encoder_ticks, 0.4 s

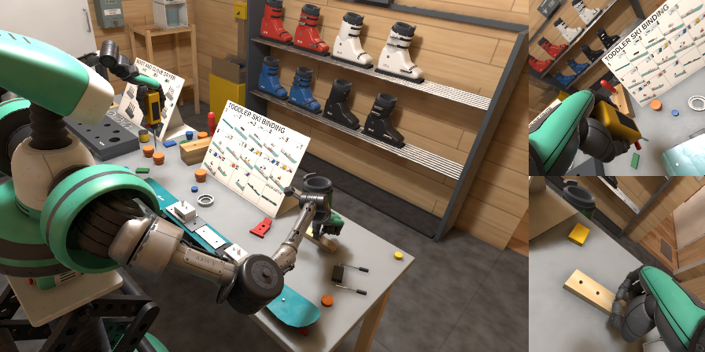R joints 54 45 -50 77 47 -58 25, 631 -300 27, -4 0 -100, 100 0 -4, 0, tips 18 39 106, 18 58 107, 7 45 64, -10 41 57, -21 41 52. L joints 116 86 -84 128 82 -82 42, 432 302 311, 0 1 -100, -100 1 0, 36, tips 15 -21 125, 21 -72 125, 4 -71 125, -12 -63 121, -28 -68 109. Torso joints 254. Base. Camera -129 -749 817, 61 57 -55, 71 -71 5
2667,2562,1482,2926,2582,1383,2336,0,18,39,106,18,58,107,7,45,64,-10,41,57,-21,41,52,3369,3029,1091,3502,2977,1119,2520,36,15,-21,125,21,-72,125,4,-71,125,-12,-63,121,-28,-68,109,254,0,0,2048

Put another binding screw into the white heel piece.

2670,2566,1485,2933,2585,1375,2336,0,18,41,104,19,56,106,7,45,64,-10,41,58,-21,40,53,3370,3029,1092,3502,2978,1117,2520,21,19,-57,112,21,-49,117,4,-59,121,-12,-62,121,-28,-67,109,254,0,0,2048
